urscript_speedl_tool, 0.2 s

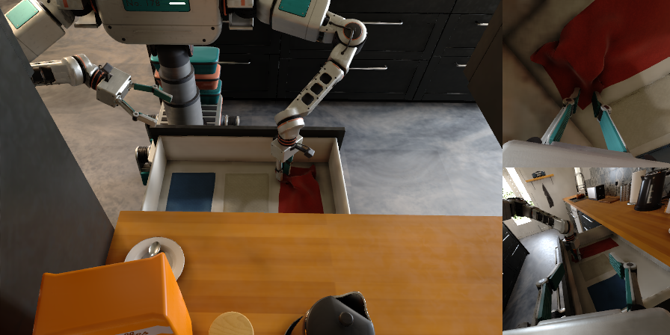R -274 756 848, 90 36 -25, -27 2 -96, 100. L 123 1067 850, 0 100 0, -72 0 -70, 29. Camera 1791, 0 77 63, 100 0 0

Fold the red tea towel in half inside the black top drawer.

speedl(in_tool([0.000, 0.000, 0.000, 0.00, 0.00, 0.00]), a=5) # right
rq_move(78) # right
speedl(in_tool([0.000, 0.000, 0.000, 0.00, 0.00, 0.00]), a=5) # left
rq_move(204) # left
